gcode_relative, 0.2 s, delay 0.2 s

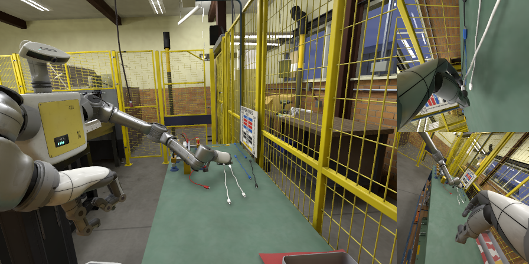R 550 -451 1127, 11 28 -96, 34 89 30, 12, tips 16 31 122, 18 71 124, 7 47 80, -11 43 72. L 800 388 898, 1 82 -57, -100 -1 -3, 2, tips 17 -37 122, 19 -62 124, 7 -47 69, -11 -46 61. Base. Camera 778 -779 1369, -11 97 -22, 99 10 -4

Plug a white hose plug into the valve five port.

T1 G91 G1 X0.0 Y0.0 Z0.0 A0.0 B0.0 C0.0 S12.2
T2 G91 G1 X2.1 Y-13.0 Z39.7 A-3.5 B-2.4 C-0.8 S0.0
T2 M100 (thumb) 0.0 -2.0 -1.0
T2 M100 (index) 0.5 1.0 -1.3
